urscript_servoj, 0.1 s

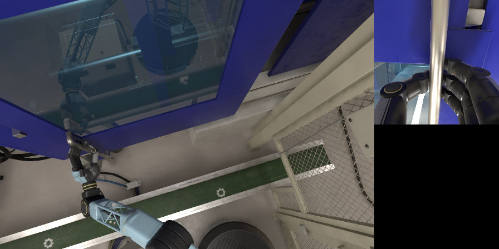R joints 18 79 29 62 30 -69 -135, 1095 -256 1100, 71 -70 0, 70 71 0, 0, tips 0 -14 175, 30 5 176, 0 6 176, -30 5 176. Torso joints 681. Camera 564 -317 2203, 13 -22 -97, -88 -47 -1
servoj([0.3225, 1.3767, 0.5098, 1.0769, 0.5245, -1.2077, -2.3534])
rq_move(255)
set_thumb([0.000, -0.014, 0.175])
set_index([0.030, 0.005, 0.176])
set_middle([0.000, 0.006, 0.176])
set_ring([-0.030, 0.005, 0.176])
set_torso([0.681])

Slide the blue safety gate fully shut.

servoj([0.3061, 1.3788, 0.5153, 1.0741, 0.5328, -1.2151, -2.3616])
set_thumb([0.000, 0.005, 0.165])
set_index([0.030, 0.000, 0.173])
set_middle([0.000, 0.000, 0.173])
set_ring([-0.030, -0.001, 0.173])
